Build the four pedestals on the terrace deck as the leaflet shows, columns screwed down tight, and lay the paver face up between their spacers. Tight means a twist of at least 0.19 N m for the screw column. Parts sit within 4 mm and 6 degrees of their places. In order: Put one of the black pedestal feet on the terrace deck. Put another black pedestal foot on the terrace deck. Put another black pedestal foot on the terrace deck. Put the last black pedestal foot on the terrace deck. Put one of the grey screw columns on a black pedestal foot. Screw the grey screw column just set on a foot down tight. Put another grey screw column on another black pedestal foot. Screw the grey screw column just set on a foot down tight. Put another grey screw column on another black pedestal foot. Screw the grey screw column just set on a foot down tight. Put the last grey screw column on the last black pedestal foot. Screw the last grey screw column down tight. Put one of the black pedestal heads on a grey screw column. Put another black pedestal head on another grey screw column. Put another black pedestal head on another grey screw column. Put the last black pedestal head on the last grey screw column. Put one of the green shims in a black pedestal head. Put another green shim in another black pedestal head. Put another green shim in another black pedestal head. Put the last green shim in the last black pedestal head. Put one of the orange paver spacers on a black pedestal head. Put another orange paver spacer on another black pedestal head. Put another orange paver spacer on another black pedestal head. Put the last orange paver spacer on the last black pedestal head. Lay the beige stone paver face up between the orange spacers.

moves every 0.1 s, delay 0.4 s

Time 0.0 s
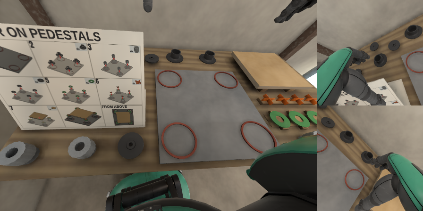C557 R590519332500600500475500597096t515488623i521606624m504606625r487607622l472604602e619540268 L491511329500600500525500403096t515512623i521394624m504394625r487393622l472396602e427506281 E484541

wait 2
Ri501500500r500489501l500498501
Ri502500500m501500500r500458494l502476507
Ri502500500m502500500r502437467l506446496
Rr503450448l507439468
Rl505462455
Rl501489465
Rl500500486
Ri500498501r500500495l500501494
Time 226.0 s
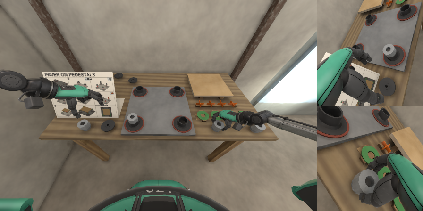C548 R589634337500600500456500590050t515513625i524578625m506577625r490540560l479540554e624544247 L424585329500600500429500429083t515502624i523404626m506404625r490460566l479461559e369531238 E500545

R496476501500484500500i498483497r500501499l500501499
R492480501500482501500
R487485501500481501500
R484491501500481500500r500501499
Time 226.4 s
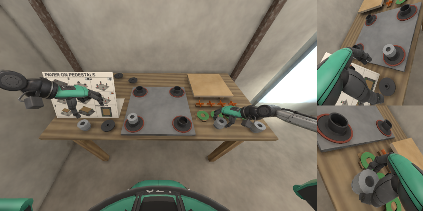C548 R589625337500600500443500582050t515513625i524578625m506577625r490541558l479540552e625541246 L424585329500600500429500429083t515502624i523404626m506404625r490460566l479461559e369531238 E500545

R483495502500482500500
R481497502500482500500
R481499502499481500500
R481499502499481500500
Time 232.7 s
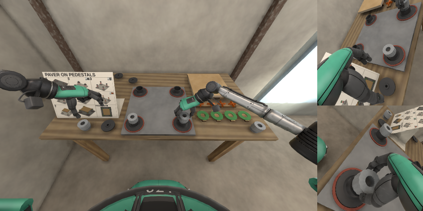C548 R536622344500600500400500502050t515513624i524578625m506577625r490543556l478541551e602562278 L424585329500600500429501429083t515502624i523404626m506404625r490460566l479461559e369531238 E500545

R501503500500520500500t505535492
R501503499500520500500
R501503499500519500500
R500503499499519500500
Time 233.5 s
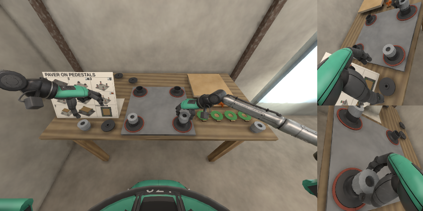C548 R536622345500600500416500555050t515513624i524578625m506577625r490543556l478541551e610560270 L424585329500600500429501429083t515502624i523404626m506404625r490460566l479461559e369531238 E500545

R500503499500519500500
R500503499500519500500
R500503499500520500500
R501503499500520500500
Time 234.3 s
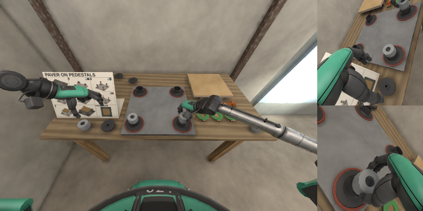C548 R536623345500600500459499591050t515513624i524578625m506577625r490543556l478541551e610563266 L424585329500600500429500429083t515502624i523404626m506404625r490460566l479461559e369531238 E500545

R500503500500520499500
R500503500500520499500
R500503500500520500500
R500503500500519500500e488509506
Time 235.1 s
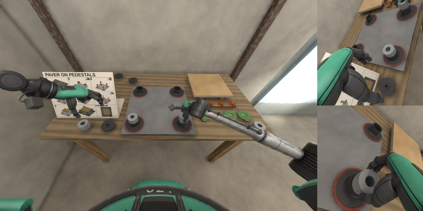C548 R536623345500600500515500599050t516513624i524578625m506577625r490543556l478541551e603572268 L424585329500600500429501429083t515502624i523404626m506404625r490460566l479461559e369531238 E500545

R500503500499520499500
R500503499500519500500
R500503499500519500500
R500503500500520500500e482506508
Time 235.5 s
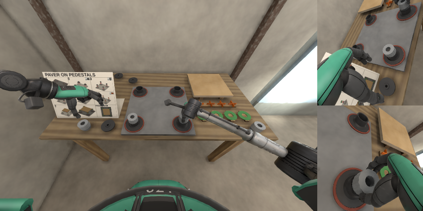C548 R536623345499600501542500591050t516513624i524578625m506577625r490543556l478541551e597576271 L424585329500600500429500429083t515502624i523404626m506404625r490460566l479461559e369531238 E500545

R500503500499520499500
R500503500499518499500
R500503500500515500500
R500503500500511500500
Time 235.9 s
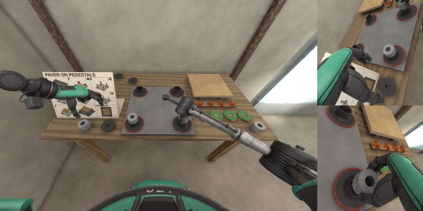C548 R537623344500600500566500576050t516513624i524578625m506577625r490543556l478541551e590580273 L424585329500600500429500429083t515502624i523404626m506404625r490460566l479461559e369531238 E500545

R500503500500508500500
R500503500500505500500
hold
hold
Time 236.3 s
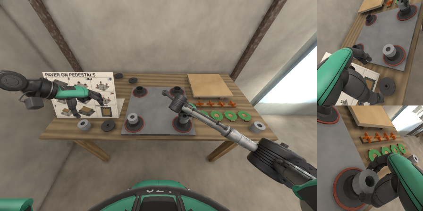C548 R537623344500600500582500558050t516513624i524578625m506577625r490543556l478541551e583582276 L424586329500600500429501429083t515502624i523404626m506404625r490460566l479461559e369531238 E500545

R500502500t501518497i499491499m500491498
R500501501t501500500i500499500m500499500
Rt500499500i500501500m500501500
R500500500t500499500i500502500m500502500
Rt500499500i500503500m500502500
R499500500t500498500i500503500m500503500
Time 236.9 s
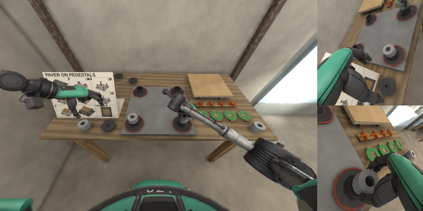C548 R537623344500600501585500553050t516513624i524578625m506577625r490543556l478541551e581583277 L424586329500600500429501429083t515502624i523404626m506404625r490460566l479461559e369531238 E500545

Rt500493500i499508500m500508500r500498504l500499501
R499499500t500490500i499512500m500513500l501498505
R499499500t500493500i499509500m500510500r500498507l500499504
Rl500499503
Ri500501500l500500502
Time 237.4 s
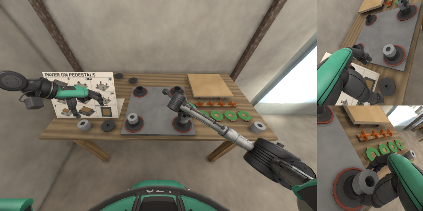C548 R536623344500600500585500553056t515509624i525581625m506580625r490543556l478541551e581583277 L424586329500600500429500429083t515502624i523404626m506404625r490460566l479461559e369531238 E500545

Rr500500502
R500500500500499500500t500501500r500500502l500500502
R500500499500496500500r500500502
R501500499500492500500r500500502l500500502
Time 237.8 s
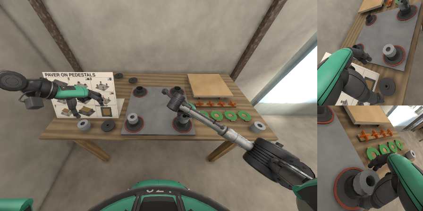C548 R536623344500600500585500553076t515501624i523592625m506592625r490541562l478540555e581583277 L424586329500600500429500429083t515502624i523404626m506404625r490460566l479461559e369531238 E500545

R501499500500485500500l501500502
R500499500500479500500
R500499499500474500500e526489493
R501500499500470500500
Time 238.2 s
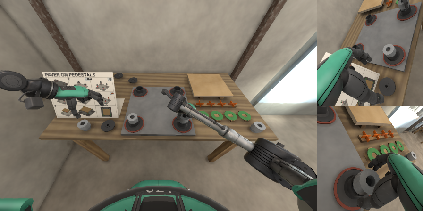C548 R536623344500600500583500556076t515501624i524592626m506592625r490540565l478539558e581583277 L424586329500600500429500429083t515502624i523404626m506404625r490460566l479461559e369531238 E500545

R501500500500469500500
R500500500500469501500
R500500499500469501500
R500499499500468501500
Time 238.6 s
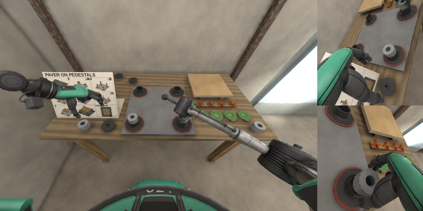C548 R536623344500600500560500580076t515501624i524592626m506592625r490540566l479539559e589580274 L424586329500600500429500429083t515502624i523404626m506404625r490460566l479461559e369531238 E500545

R500500500500468500500
R500500500500469500500e519480494
R500500500500469501500
R501499501500469501500
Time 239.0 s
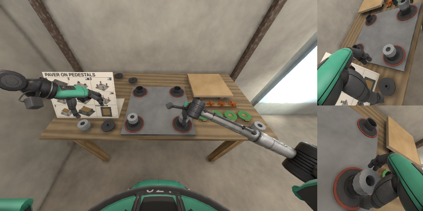C548 R536623344500600500518500598076t515501624i524592626m506592625r490540566l479539559e600574269 L424585329500600500429501429083t515502624i523404626m506404625r490460566l479461559e369531238 E500545

R501499500500469501500
R500499500500468501500
R500499500500468501500
R501499501500469501500
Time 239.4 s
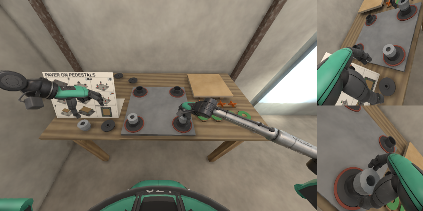C548 R536623344501600500471500596076t515501624i524592626m506592625r490540566l479539559e608566267 L424586329500600500429501429083t515502624i523404626m506404625r490460566l479461559e369531238 E500545

R500500501500469501500
R500499501499469500500
R500499500499468500500
R500499500500468500500
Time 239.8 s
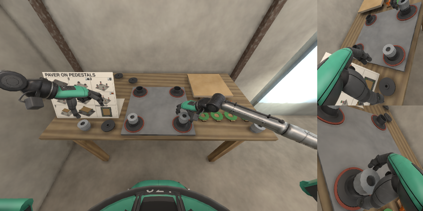C548 R536623344500600500431500573076t515501624i524592626m506592625r490540566l479539559e611561267 L424586329500600500429500429083t515502624i523404626m506404625r490460566l479461559e369531238 E500545

R500500501500468501500
R500500501500469500500
R500500500500469500500
R500499500500468500500
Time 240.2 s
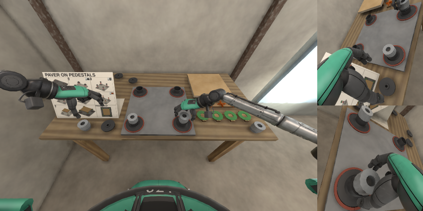C548 R536623344500600500406500534076t515501624i524592626m506592625r490540566l479539559e609560271 L424586329500600500429500429083t515502624i523404626m506404625r490460566l479461559e369531238 E500545

R500500500500468500500
R500500500500469500500
R500500500500469499500e477495522
R500500500500469499500
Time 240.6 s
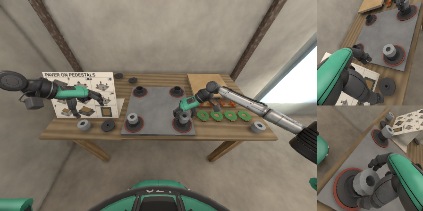C548 R536623344500600500401500488076t515501624i524592626m506592625r490540566l479539559e602562278 L424586329500600500429500429083t515502624i523404626m506404625r490460566l479461559e369531238 E500545

R500500500500469499500
R499500500500469499500
R500499500500472500500
R500499500500476500500
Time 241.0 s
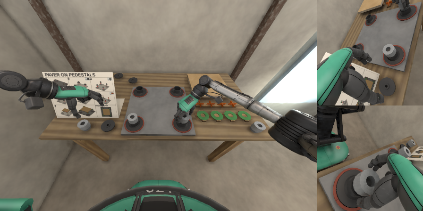C548 R536623344500600500417500445076t515501624i524592626m506592625r490540566l479539559e593561287 L424586329500600500429500429083t515502624i523404626m506404625r490460566l479461559e369531238 E500545

R500500500500482499500
R500500500500488499500
hold
hold
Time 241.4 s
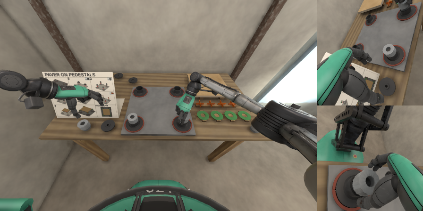C548 R536623344499600500447499415076t515501624i524592626m506592625r490540566l479539559e583560294 L424586329500600500429500429083t515502624i523404626m506404625r490460566l479461559e369531238 E500545

R500500500500500500500
hold
hold
Rt500503500i500498500m500497500
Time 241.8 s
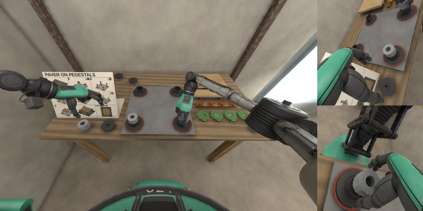C548 R536623344500600500461500408076t515501624i524592626m506592625r490540566l479539559e579559297 L424586329500600500429500429083t515502624i523404626m506404625r490460566l479461559e369531238 E500545

Rt500505500i500496500m500495500
Rt500505500i500496500m500495500
Rt500505500i500496500m500495500
Rt500505500i500495500m500495500
Rt500505500m500495500
Rt500504500i500495500m500495500
Rt499504500i500495500m500495500
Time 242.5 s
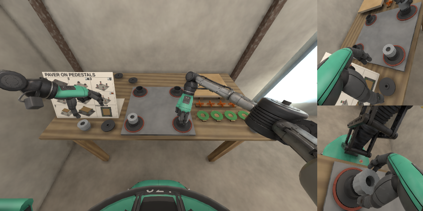C548 R536623344500600500461500408068t515505624i524589625m506588625r490540566l479539559e578559297 L424586329500600500429500429083t515502624i523404626m506404625r490460566l479461559e369531238 E500545

Rt499499500i500495500m500495500
Ri500495500m500499500
Rt500499500i500495500
Rt500501500i500499500m500499500
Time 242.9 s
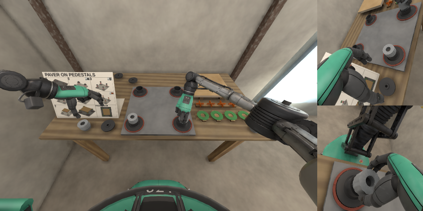C548 R536623344500600500461500408057t516510624i524584625m506582625r490540566l479539559e578559297 L424586329500600500429500429083t515502624i523404626m506404625r490460566l479461559e369531238 E500545

Rt501514499i500495499m500493499r500500499l500500499
Rt502527496i499489498m500488497r500500497l500500497
Rt503535492i499484497m500484495
Rr500500497l501500497
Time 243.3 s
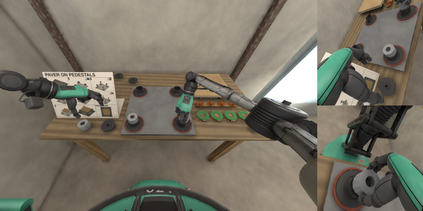C548 R536623344500600500461500408055t515509624i524579626m506580625r490540566l479539559e578559297 L424585329500600500429500429083t515502624i523404626m506404625r490460566l479461559e369531238 E500545

R500500500500502500500t502534492i498482497m500482495r500500497
R500501500500506500500l500500498
R500501500500510500500r500500497l500500498
R500502500500513500500
R501502500500516500500t503534492r499500497l500501498e514501493
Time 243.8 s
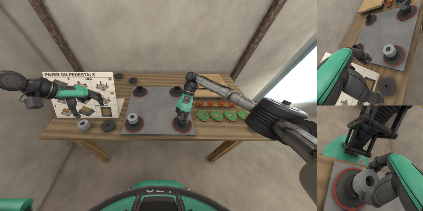C548 R536623344500600500461500408050t515513624i524578625m506578625r490540563l479540556e578559297 L424586329500600500429500429083t515502624i523404626m506404625r490460566l479461559e369531238 E500545

R501502500500519500500
R501502500500520500500
R501502499500520500500t504534492r500501498l500501498
R501502499500519500500
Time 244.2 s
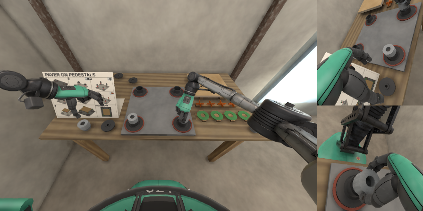C548 R536623344500600500449500414050t514513624i524578625m506578625r491540560l479540554e581560295 L424585329500600500429501429083t515502624i523404626m506404625r490460566l479461559e369531238 E500545

R501502500500519500500
R501502500500520500500t505535492r500502499
R501503499500520500500
R501502499500520500500
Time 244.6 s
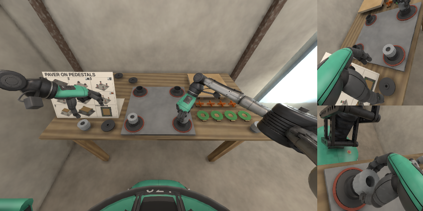C548 R536623344500600500427500431050t514512624i524577625m506578625r490540558l478541552e587561291 L424585329500600500429501429083t515502624i523404626m506404625r490460566l479461559e369531238 E500545

R501502499500520500500e516499487
R501502499500519500500
R501502499500519500500
R501502499500520500500
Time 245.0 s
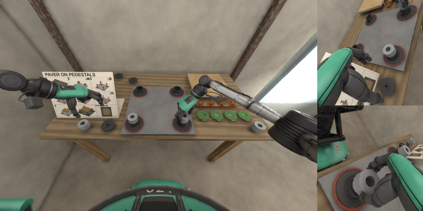C548 R536623344500600500411500455050t515512624i524578625m506578625r490542556l478541551e594562286 L424585329500600500429501429083t515502624i523404626m506404625r490460566l479461559e369531238 E500545

R501502499500520500500
R501502499500520500500
R500502499500519500500
R500502499500519500500
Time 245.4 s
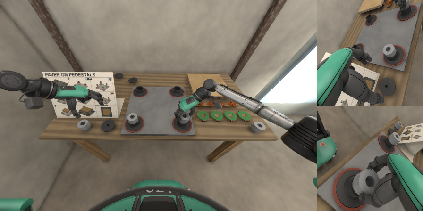C548 R536623344500600500402500481050t515512624i524578625m506577625r490543556l478541551e600562281 L424586329500600500429501429083t515502624i523404626m506404625r490460566l479461559e369531238 E500545

R500502499500520500500
R500502499500520500500
R500502499500519500500
R500502498500519500500e509494492
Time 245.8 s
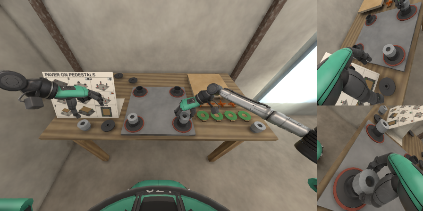C548 R536623344500600500401500510050t515512624i524577625m506577625r490543556l478541551e605561276 L424586329500600500429500429083t515502624i523404626m506404625r490460566l479461559e369531238 E500545

R500502498500520500500
R500502499500520500500
R500502499500519500500
R500502499500519500500
